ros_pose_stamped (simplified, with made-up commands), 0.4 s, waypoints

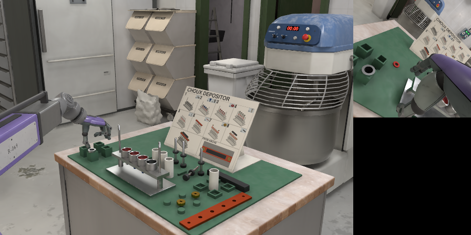R 655 427 1031, 16 0 -99, 99 -1 16, 75, tips 15 3 122, 24 93 122, 6 93 123, -9 32 78, -19 32 71. Base. Camera -36 -784 1550, 65 70 -30, 74 -68 0
pose: {position: {x: 0.6554, y: 0.4274, z: 1.0315}, orientation: {x: 0.708, y: 0.702, z: 0.056, w: 0.055}}
gripper: {position: 0.0752}
thumb: {thumb_x: 0.0154, thumb_y: 0.0027, thumb_z: 0.1221}
index: {index_x: 0.0236, index_y: 0.0927, index_z: 0.1222}
middle: {middle_x: 0.0062, middle_y: 0.0929, middle_z: 0.1231}
ring: {ring_x: -0.0086, ring_y: 0.0318, ring_z: 0.0780}
little: {little_x: -0.0186, little_y: 0.0319, little_z: 0.0706}
base: {forward: 0.0000, left: 0.0000, turn_left: 0.000}

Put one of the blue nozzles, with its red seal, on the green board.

pose: {position: {x: 0.6531, y: 0.2717, z: 1.0482}, orientation: {x: 0.708, y: 0.691, z: 0.103, w: 0.104}}
gripper: {position: 0.0756}
thumb: {thumb_x: 0.0154, thumb_y: 0.0024, thumb_z: 0.1221}
index: {index_x: 0.0235, index_y: 0.0931, index_z: 0.1227}
middle: {middle_x: 0.0062, middle_y: 0.0932, middle_z: 0.1231}
ring: {ring_x: -0.0086, ring_y: 0.0317, ring_z: 0.0775}
little: {little_x: -0.0181, little_y: 0.0326, little_z: 0.0702}
base: {forward: -0.0001, left: 0.0001, turn_left: 0.001}
